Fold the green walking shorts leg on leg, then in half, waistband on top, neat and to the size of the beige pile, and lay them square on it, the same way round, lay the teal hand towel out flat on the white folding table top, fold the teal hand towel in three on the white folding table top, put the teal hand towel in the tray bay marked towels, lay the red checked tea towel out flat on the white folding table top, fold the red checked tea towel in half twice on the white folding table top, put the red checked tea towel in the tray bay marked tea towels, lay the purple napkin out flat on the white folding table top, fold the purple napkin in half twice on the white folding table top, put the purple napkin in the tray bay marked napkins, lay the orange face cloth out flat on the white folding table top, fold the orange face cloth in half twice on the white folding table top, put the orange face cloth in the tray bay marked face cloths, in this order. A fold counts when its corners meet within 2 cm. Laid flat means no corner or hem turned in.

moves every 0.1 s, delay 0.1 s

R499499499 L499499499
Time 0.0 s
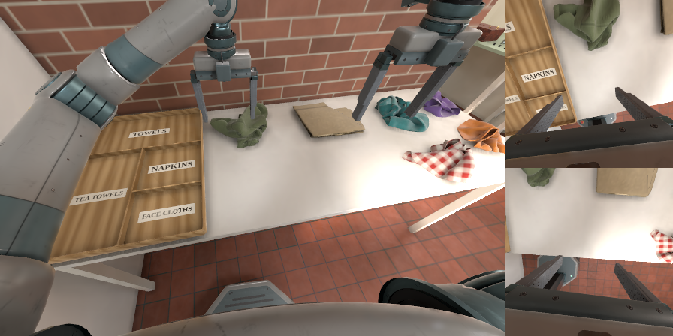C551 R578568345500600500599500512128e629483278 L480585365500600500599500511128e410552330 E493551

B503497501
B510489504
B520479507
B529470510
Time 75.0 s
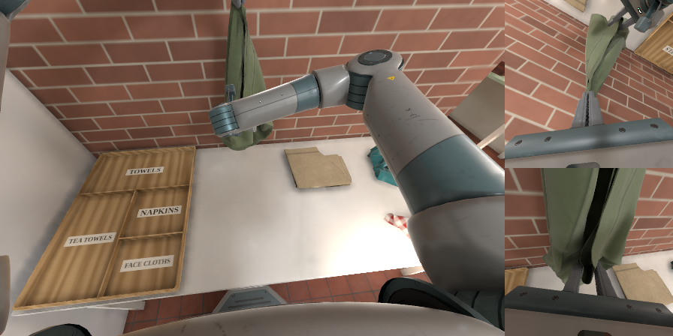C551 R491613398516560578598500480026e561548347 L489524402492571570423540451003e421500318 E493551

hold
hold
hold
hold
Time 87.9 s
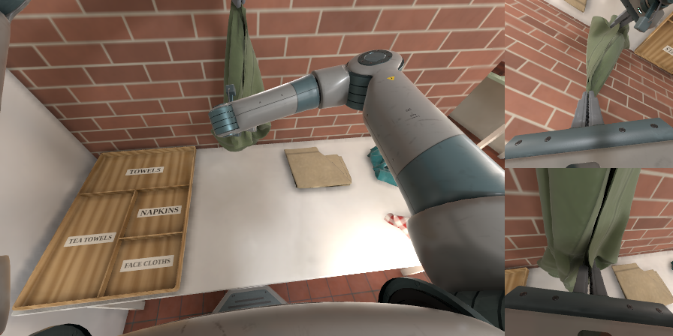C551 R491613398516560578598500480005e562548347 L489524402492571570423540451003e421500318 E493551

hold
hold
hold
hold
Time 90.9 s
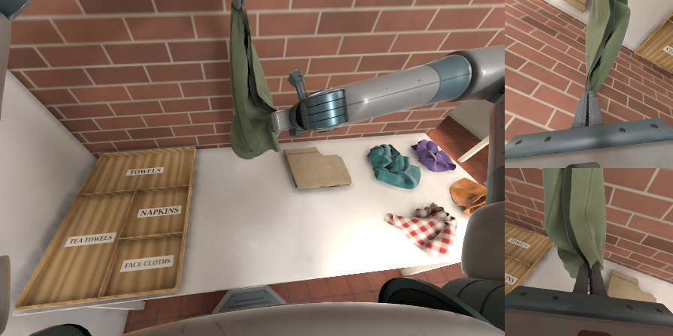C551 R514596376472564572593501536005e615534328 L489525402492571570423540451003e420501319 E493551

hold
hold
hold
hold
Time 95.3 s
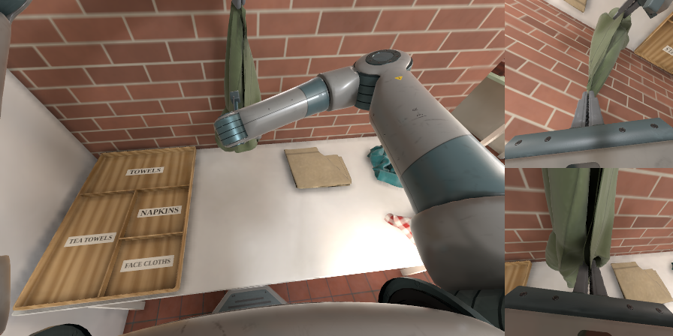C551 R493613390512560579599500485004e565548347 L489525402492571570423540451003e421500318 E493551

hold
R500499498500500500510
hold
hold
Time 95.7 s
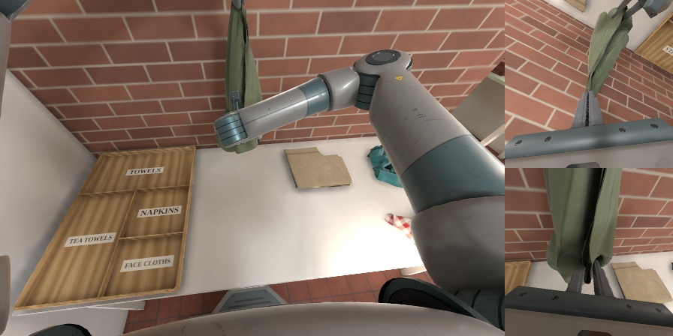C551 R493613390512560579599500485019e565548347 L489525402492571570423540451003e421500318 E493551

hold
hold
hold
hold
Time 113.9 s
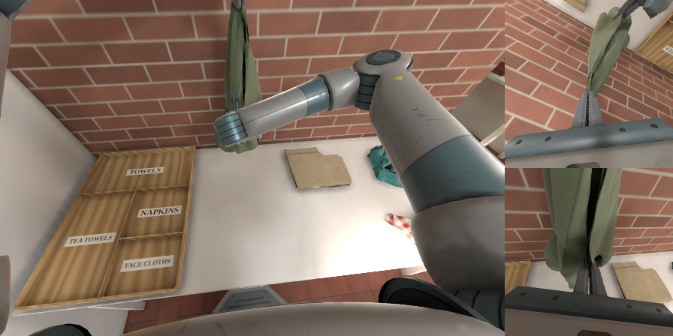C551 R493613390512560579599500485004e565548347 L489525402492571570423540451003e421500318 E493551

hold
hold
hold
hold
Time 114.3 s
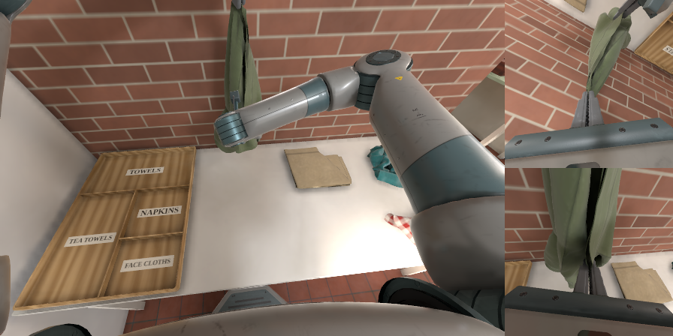C551 R493613390512560579599500485004e565548347 L489525402492571570423540451003e421500318 E493551

hold
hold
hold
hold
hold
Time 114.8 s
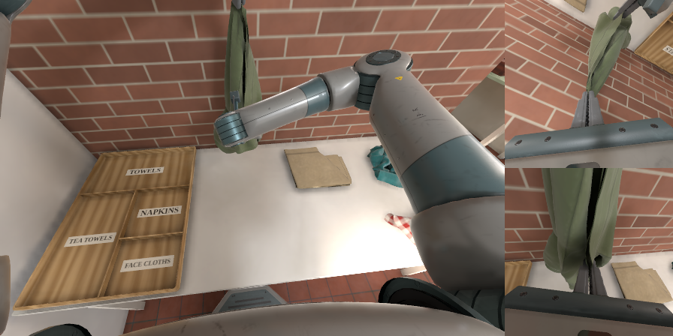C551 R493613390512560579599500485004e565548347 L489525402492571570423540451003e421500318 E493551

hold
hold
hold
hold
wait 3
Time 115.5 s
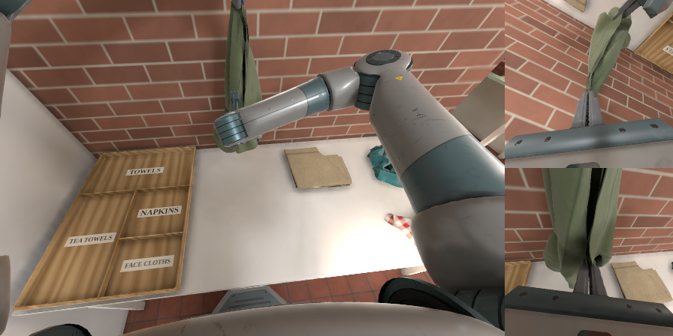C551 R493613390512560579599500485004e565548347 L489525402492571570423540451003e421500318 E493551

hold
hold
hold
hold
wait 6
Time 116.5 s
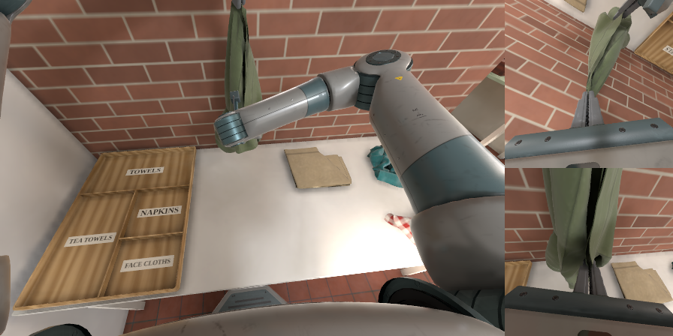C551 R493613390512560579599500485004e565548347 L489525402492571570423540451003e421500318 E493551

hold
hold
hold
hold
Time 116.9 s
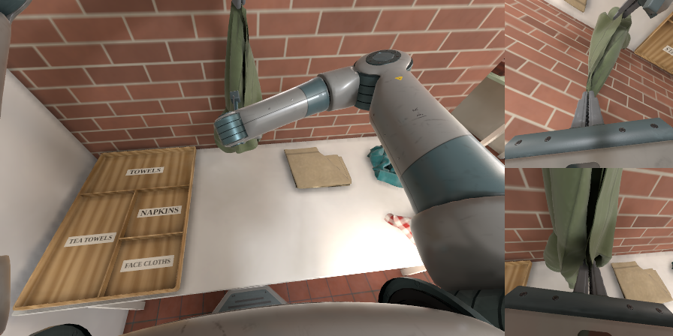C551 R493613390512560579599500485004e565548347 L489525402492571570423540451003e421500318 E493551

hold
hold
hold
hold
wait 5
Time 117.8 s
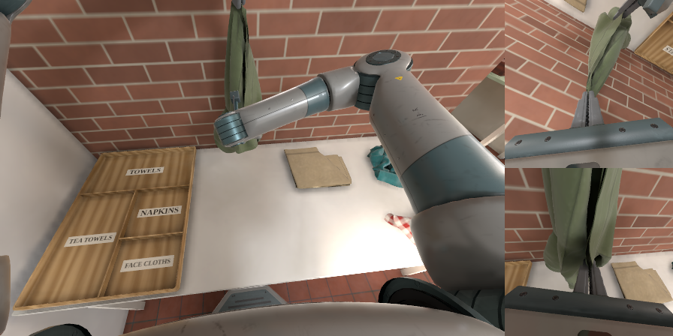C551 R493613390512560579599500485004e565548347 L489525402492571570423540451003e421500318 E493551

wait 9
R505498500
R511497500500499500500
R518496500500498500500
R523495500500496500500
R527495499500496500500e533494494
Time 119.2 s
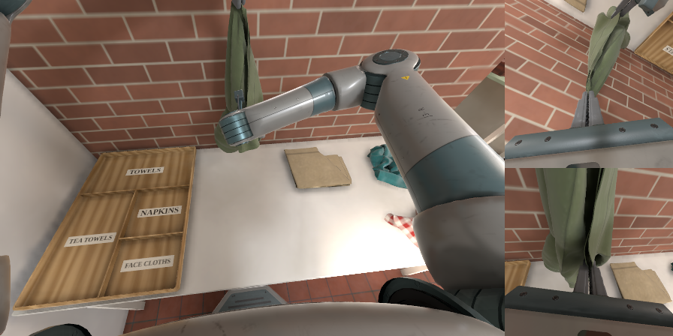C551 R497612390511560579599500486004e569548346 L489525402492571570423540451003e421500318 E493551

R528496498500496500500e534493493
R528495498500496500500
R527495499500497500500
R523496499500497500500
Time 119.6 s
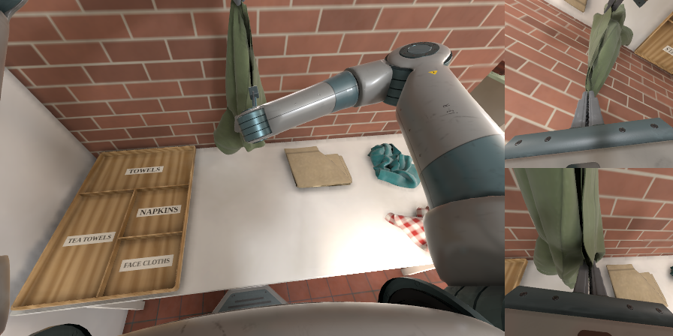C551 R505610390507560579600500490004e579544344 L489523402492571570423540451003e421500318 E493551

R519496499
hold
hold
R502499498
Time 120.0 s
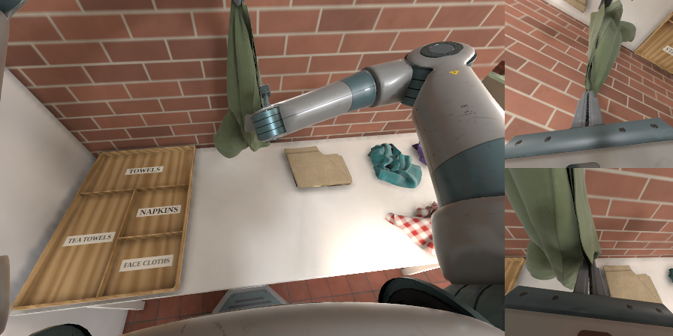C551 R511609390506560580600501493004e588543342 L489523402492571570423540451003e421500318 E493551

hold
hold
hold
hold
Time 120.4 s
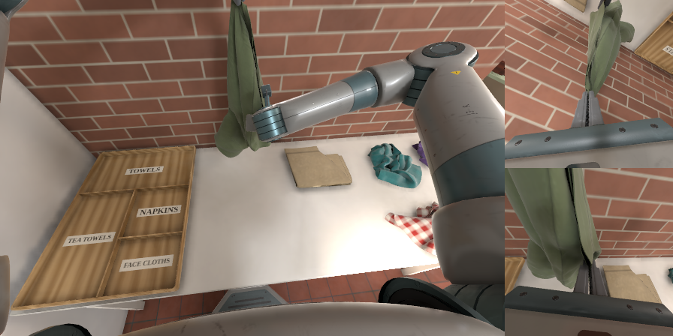C551 R511609390506560580600500493004e588543342 L489523402492571570423540451003e421500318 E493551

hold
R499499499500499500500
hold
hold
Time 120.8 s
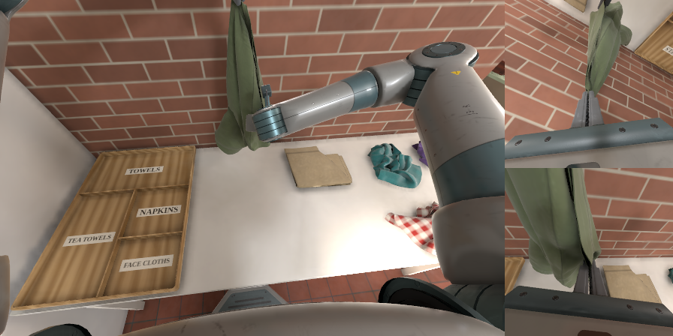C551 R511609390505560580600501493004e588543342 L489523402492571570423540451003e421500318 E493551

hold
hold
R499499498501500500505
hold
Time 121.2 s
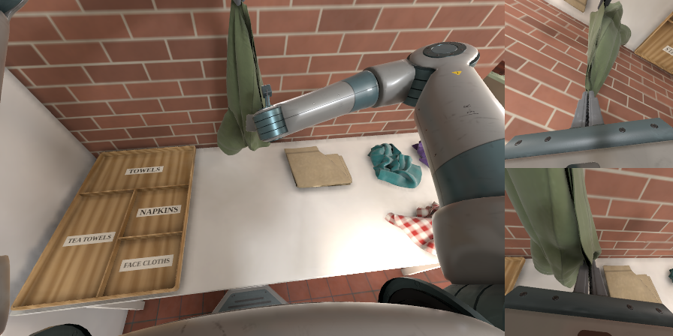C551 R511609390505560580600501493008e589543342 L489523402492571570423540451003e421500318 E493551

hold
hold
R500499499500500500508
hold
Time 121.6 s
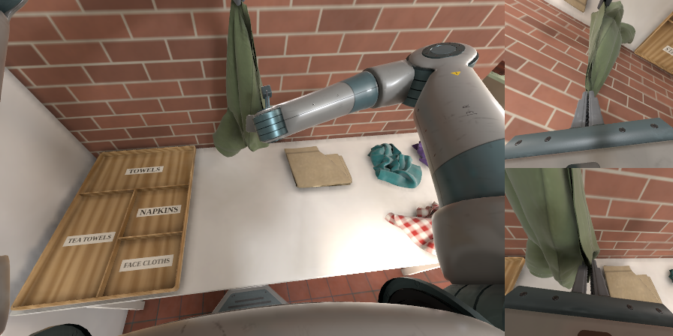C551 R511609390505560580600501493016e588543342 L489523402492571570423540451003e421500318 E493551

hold
R499498498
R499498498500500500508
hold
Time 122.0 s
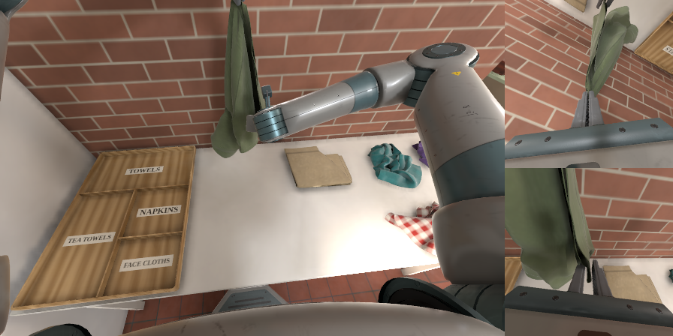C551 R511609390505560580600501493024e589543342 L489523402492571570423540451003e421500318 E493551

hold
hold
hold
hold
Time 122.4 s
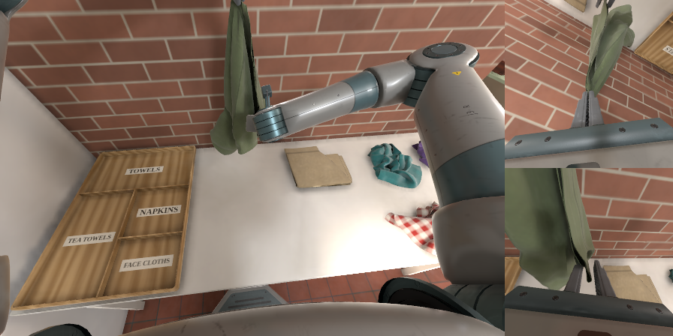C551 R511609390505560580600501493024e589543342 L489523402492571570423540451003e421500318 E493551

hold
hold
hold
hold
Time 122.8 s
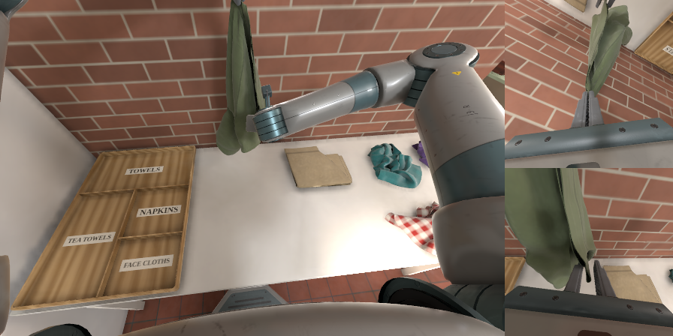C551 R511609390505560580600501493024e589543342 L489523402492571570423540451003e421500318 E493551

hold
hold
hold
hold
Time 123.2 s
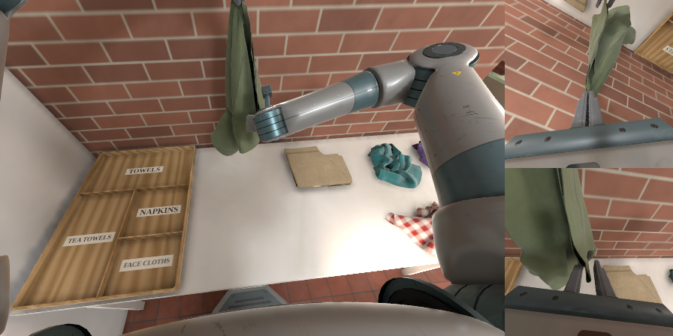C551 R511609390505560580600501493024e589543342 L489523402492571570423540451003e421500318 E493551

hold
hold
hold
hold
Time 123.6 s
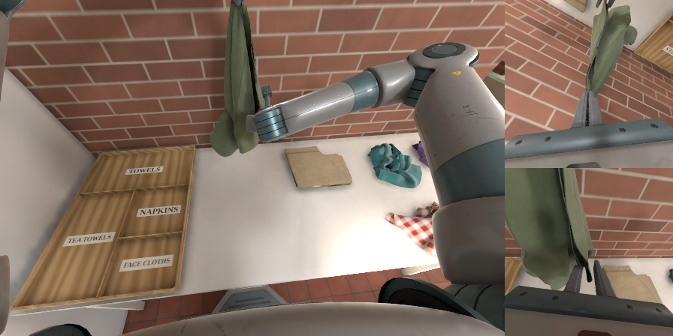C551 R511609390505560580600501493024e589543342 L489523402492571570423540451003e421500318 E493551

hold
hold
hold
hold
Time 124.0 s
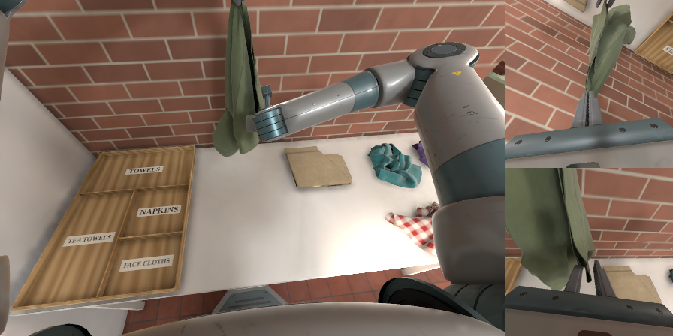C551 R511609390505560580600501493024e589543342 L489523402492571570423540451003e421500318 E493551

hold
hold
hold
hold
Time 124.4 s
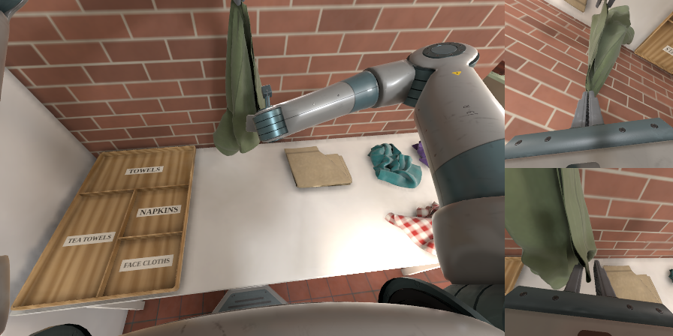C551 R511609390505560580600501493024e589543342 L489523402492571570423540451003e421500318 E493551

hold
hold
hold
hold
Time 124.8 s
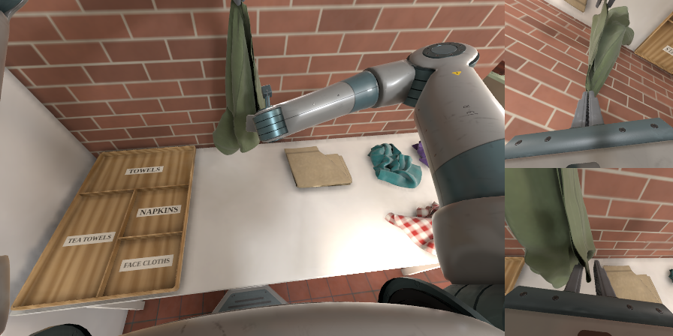C551 R511609390505560580600501493024e589543342 L489523402492571570423540451003e421500318 E493551

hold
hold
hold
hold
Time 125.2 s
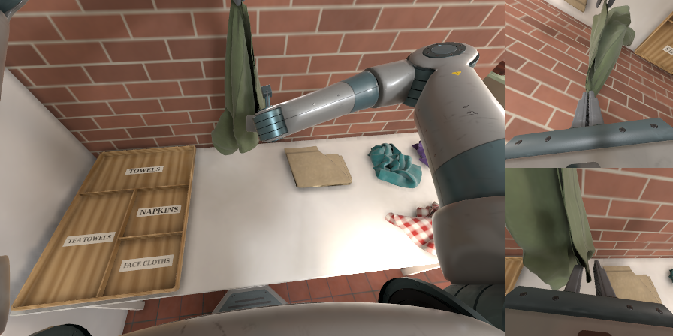C551 R511609390505560580600501493024e589543342 L489523402492571570423540451003e421500318 E493551

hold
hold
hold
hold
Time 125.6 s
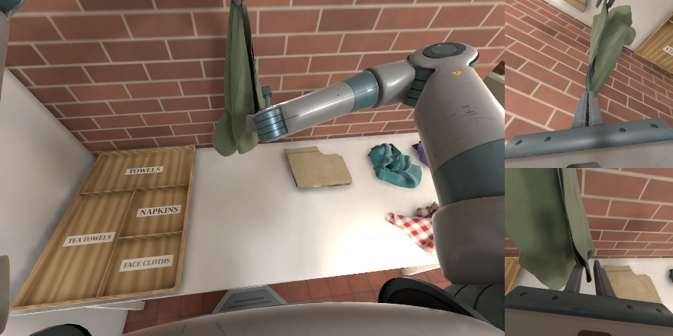C551 R511609390505560580600501493024e589543342 L489523402492571570423540451003e421500318 E493551

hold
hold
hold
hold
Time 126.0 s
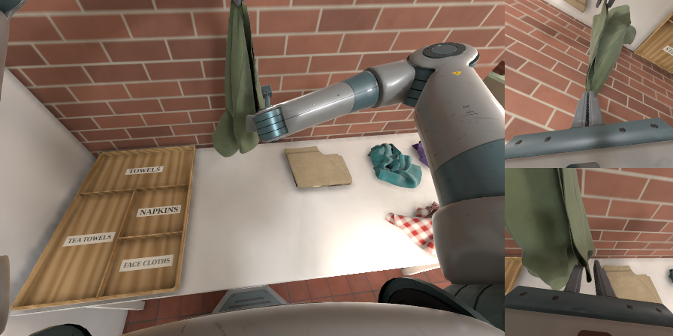C551 R511609390505560580600501493024e589543342 L489523402492571570423540451003e421500318 E493551

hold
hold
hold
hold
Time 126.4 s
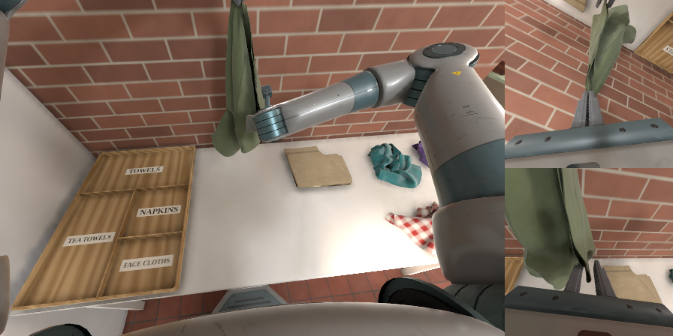C551 R511609390505560580600501493024e589543342 L489523402492571570423540451003e421500318 E493551

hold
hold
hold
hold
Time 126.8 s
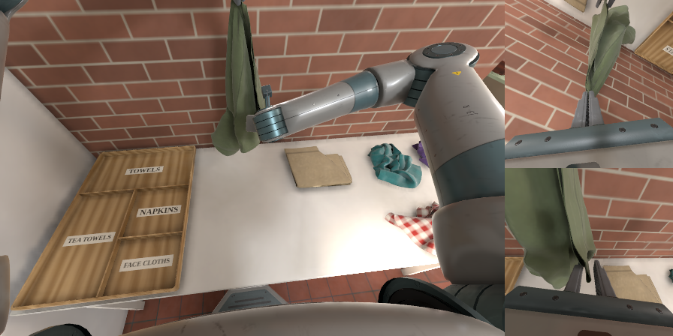C551 R511609390505560580600501493024e589543342 L489523402492571570423540451003e421500318 E493551

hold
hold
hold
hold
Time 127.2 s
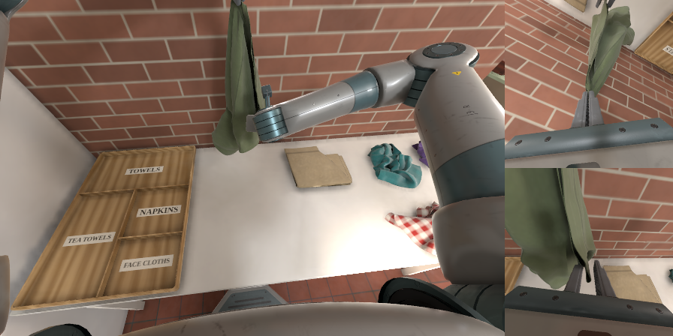C551 R511609390505560580600501493024e589543342 L489523402492571570423540451003e421500318 E493551

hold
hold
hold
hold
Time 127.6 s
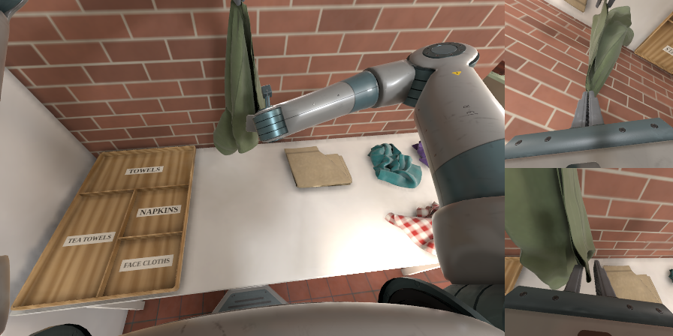C551 R511609390505560580600501493024e589543342 L489523402492571570423540451003e421500318 E493551

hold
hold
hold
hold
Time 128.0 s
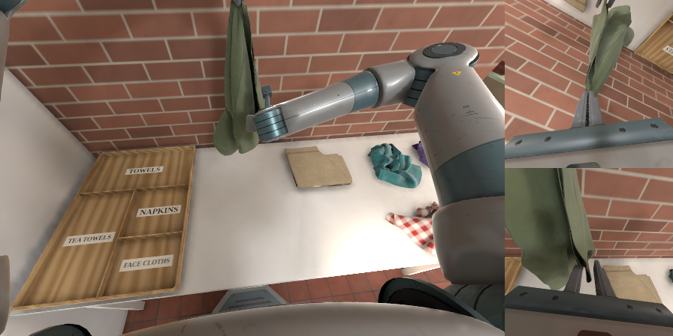C551 R511609390505560580600501493024e589543342 L489523402492571570423540451003e421500318 E493551

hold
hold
R499499499
R499500501
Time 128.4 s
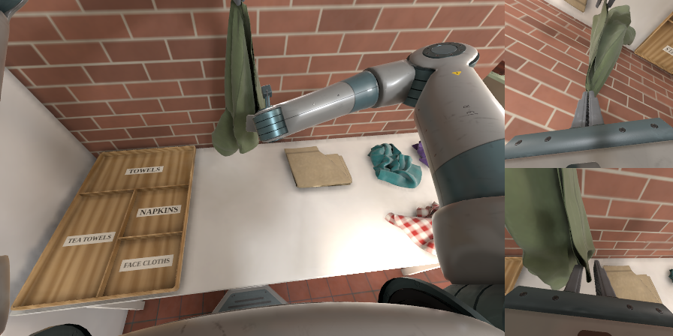C551 R511609390505560580600501493024e589543342 L489523402492571570423540451003e421500318 E493551

R499502503500500500503
R500503504
R500503504500500500495
hold
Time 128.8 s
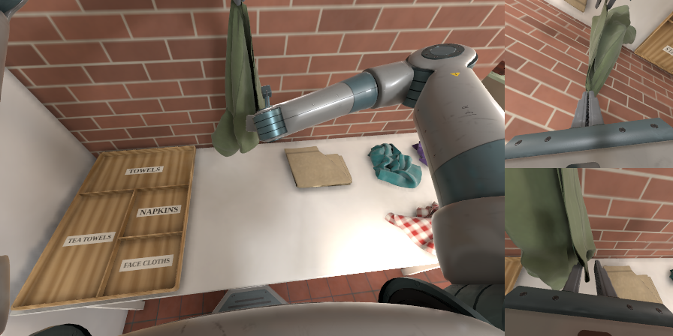C551 R511610391505560580600501493027e589544342 L489523402492571570423540451003e421500318 E493551

hold
hold
hold
hold
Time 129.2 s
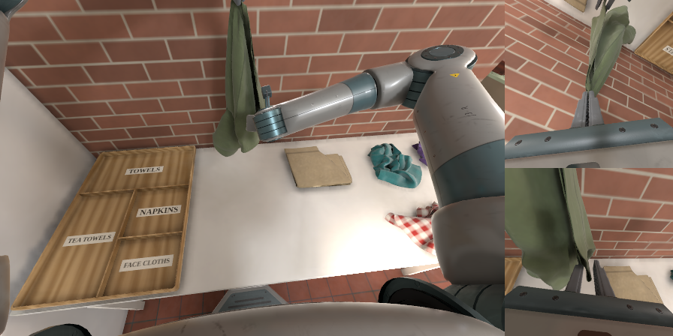C551 R511610392505560580600501493022e589544342 L489523402492571570423540451003e421500318 E493551

hold
hold
hold
R500499498
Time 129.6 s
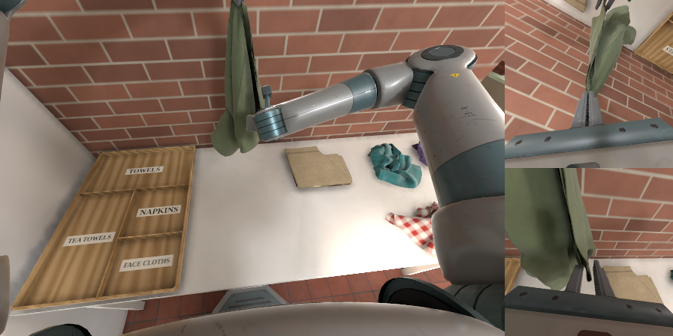C551 R511610392505560580600501493022e589544342 L489523402492571570423540451003e421500318 E493551

R500499498500500499489
hold
hold
R499499499
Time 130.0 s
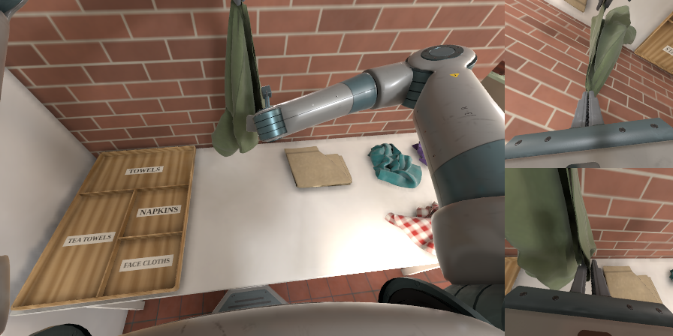C551 R512610392505560580600500493011e589544342 L489523402492571570423540451003e421500318 E493551

R499499499500500500495
R499499499500500500495
hold
hold
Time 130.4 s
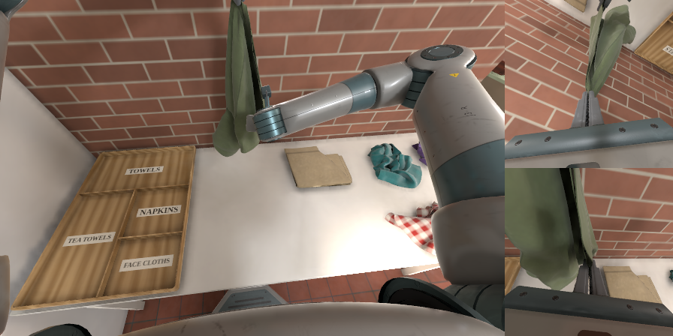C551 R512610392505560580600500493004e588544342 L489523402492571570423540451003e421500318 E493551

hold
hold
hold
hold
hold
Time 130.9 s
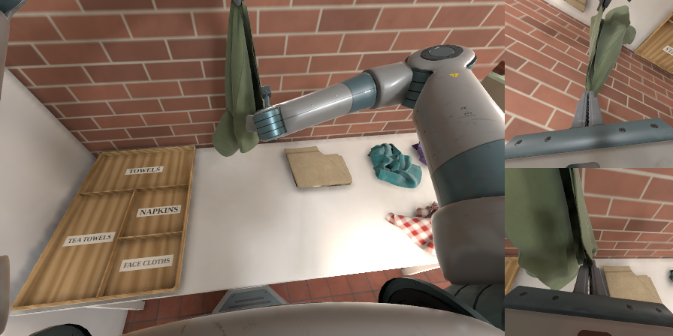C551 R511610392505560580600500493004e588544342 L489523402492571570423540451003e421500318 E493551

hold
hold
hold
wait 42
R504498499500497498500 L499498496500502502500
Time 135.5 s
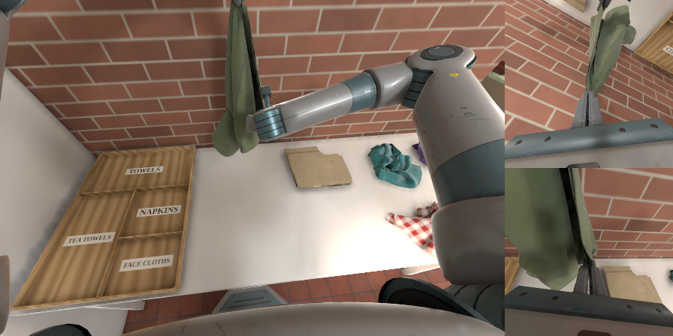C551 R511610392505560580600500493004e588544342 L489523402492571570423540451003e421500318 E493551

R508496499500494495500 L498499495500505504500
R513494499499490491500 L497499493499508507500
R516492498498487488500 L496499491498511509500
R518491497498485486500e522478489 L495499489498512511500
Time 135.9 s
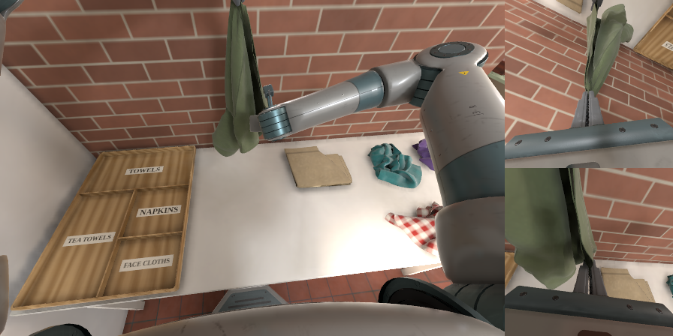C551 R515609392503561579600492502004e593541340 L488523401493571570417535456003e420499318 E493551

R519489497498484485500 L493499488498513512500
R519487497498484485500 L492500488498513512500
R519486496497484484500 L491500488498513512500
R518485495497484484500 L491500487497513512500
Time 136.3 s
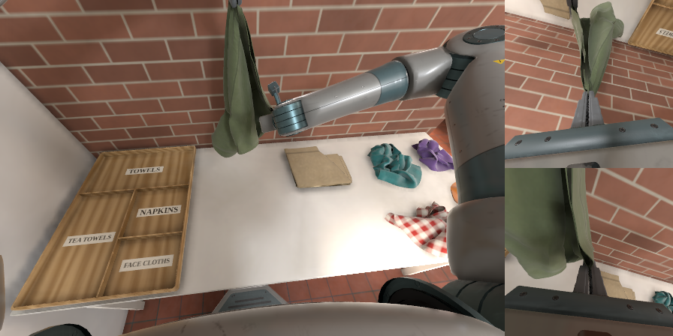C551 R520607392500562579596479517004e599536337 L487524398493572569409524466003e417499317 E493551

R516484495497484485500 L490499487497513512500
R515484494497484485500 L488500486498513512500
R514482494497483485500 L487500486498513512500
R513481493498483485500e516474483 L486500486498513512500
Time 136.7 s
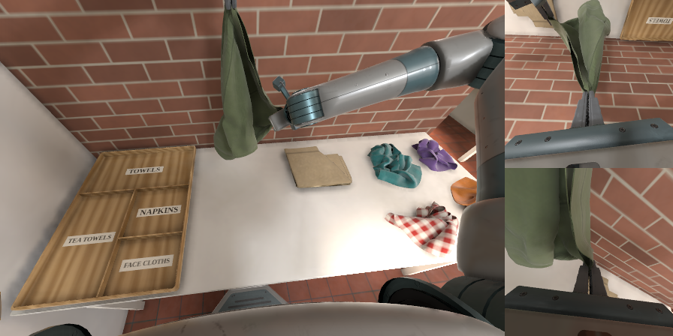C551 R526602391496565576585463537004e607527331 L483524394493573568402509480003e412498315 E493551

R511480492498484485500 L485500485498513512500
R509480492498484485500 L486501484498513513500
R506480492497484485500 L487501484498513513500
R505479492497484485500 L487501484497513512500
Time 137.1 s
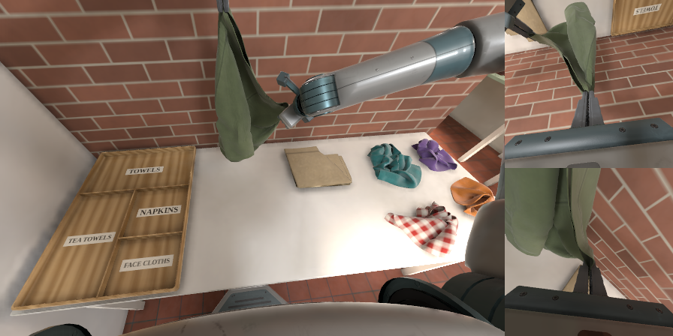C551 R529596389493568573570451552004e611519326 L479525390493574567400496494003e408497313 E493551

R503477492497484485500 L486501484497513512500
R502476491498485486500 L486501483497513511500
R501475490498486487500 L485502482498512510500
R501475488497487488500e500474485 L484503481498512508500
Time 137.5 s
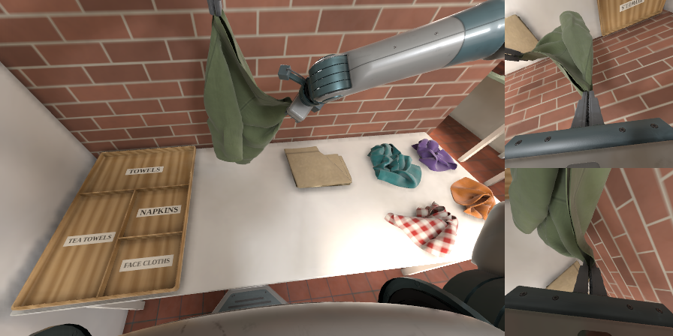C551 R531589386492571570552443563004e613511321 L475526386493575566402484509003e403497311 E493551

R500473487497488489500e500474484 L482505480497512507500
R500471487497489490500e500474484 L481507480497512506500e475505491
R499469486497490491500e500475484 L480508479497512506500
R499466485497490491500e500475483 L479509478497511506500
